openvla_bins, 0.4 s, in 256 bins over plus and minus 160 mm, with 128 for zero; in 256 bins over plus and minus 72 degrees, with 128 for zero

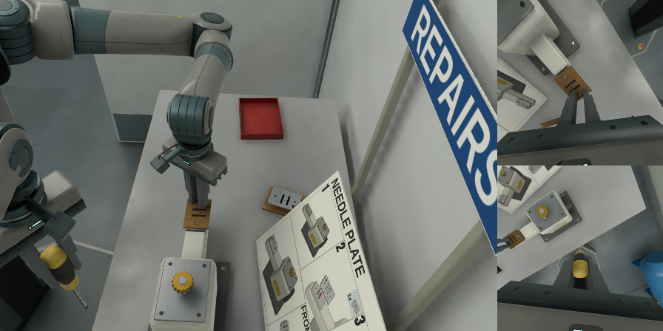R -285 159 614, -4 66 75, -65 55 -52, 29. L -114 79 920, -4 66 75, -85 -42 32, 15. Base. Camera 870, 4 -66 -75

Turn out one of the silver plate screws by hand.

128 128 128 128 128 128 0 128 128 128 128 128 128 12 128 128 128
